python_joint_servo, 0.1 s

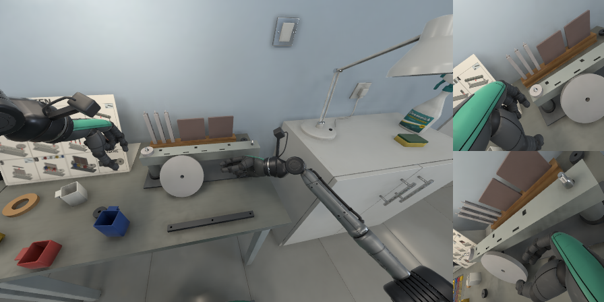R joints 23 36 -19 108 79 -53 69, 521 -65 107, -9 99 -15, 84 0 -54, 34, tips 15 23 125, 24 71 126, 6 72 125, -10 40 66, -22 39 60. L joints 61 68 -36 126 64 -81 51, 500 219 211, 0 -14 -99, -100 2 0, 33, tips 15 -14 125, 15 -81 125, 6 -43 75, -9 -40 66, -21 -39 59. Torso joints 181. Base. Head -8 30. Camera 179 -12 492, 74 -12 -67, -14 -99 3
right.servo_j([0.404, 0.629, -0.327, 1.887, 1.375, -0.920, 1.200])
right.gripper.move(0.034)
right.move_thumb(0.015, 0.023, 0.125)
right.move_index(0.024, 0.071, 0.126)
right.move_middle(0.006, 0.072, 0.125)
right.move_ring(-0.010, 0.040, 0.066)
right.move_little(-0.022, 0.039, 0.060)
left.servo_j([1.064, 1.179, -0.629, 2.206, 1.111, -1.408, 0.882])
left.gripper.move(0.033)
left.move_thumb(0.015, -0.014, 0.125)
left.move_index(0.015, -0.081, 0.125)
left.move_middle(0.006, -0.043, 0.075)
left.move_ring(-0.009, -0.040, 0.066)
left.move_little(-0.021, -0.039, 0.059)
torso.move(0.181)
base.move(0.000, 0.000, 0.000)
head.move(-0.139, 0.524)

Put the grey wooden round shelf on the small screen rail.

right.servo_j([0.394, 0.544, -0.356, 1.797, 1.391, -0.860, 1.166])
right.move_thumb(0.015, 0.022, 0.124)
right.move_little(-0.021, 0.039, 0.060)
left.servo_j([0.996, 1.312, -0.585, 2.221, 1.174, -1.323, 0.826])
left.move_thumb(0.016, -0.014, 0.124)
left.move_middle(0.005, -0.043, 0.074)
